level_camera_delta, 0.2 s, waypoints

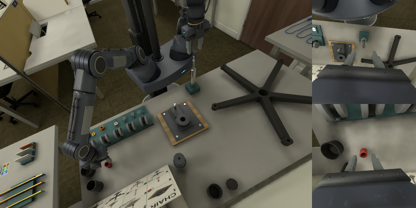R -382 682 169, 0 100 0, 91 0 41, 44. L 111 438 622, 0 100 0, 91 0 41, 50. Base. Camera 1426, -15 80 58, 98 18 0

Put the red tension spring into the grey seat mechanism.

R500504500500501500500 B500500500
